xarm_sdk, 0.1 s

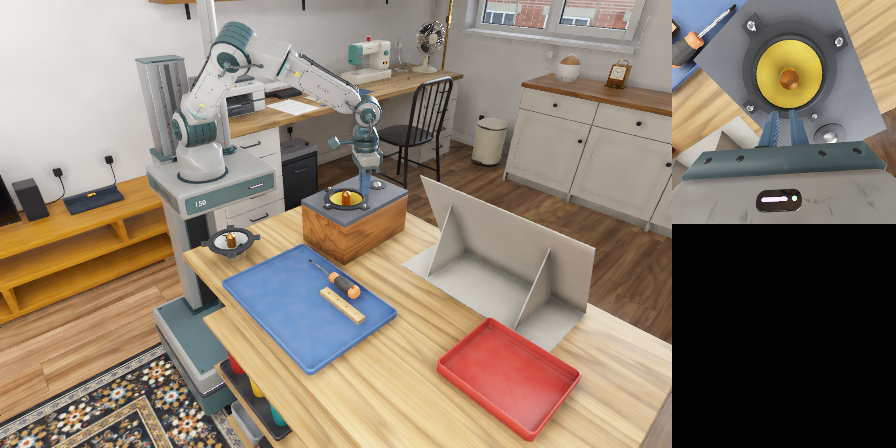R 556 286 174, 1 1 -100, -89 46 0, 15. Base. Camera 1314 -454 718, -65 54 -53, 64 77 0
arm.set_servo_cartesian([555.9, 286.2, 173.7, -179.8, 0.5, -117.7])
arm.set_gripper_position(116)
base.move(0.0, 0.0, 0.0)

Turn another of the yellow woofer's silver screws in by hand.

arm.set_servo_cartesian([566.6, 276.9, 173.4, -179.8, 0.4, -93.1])
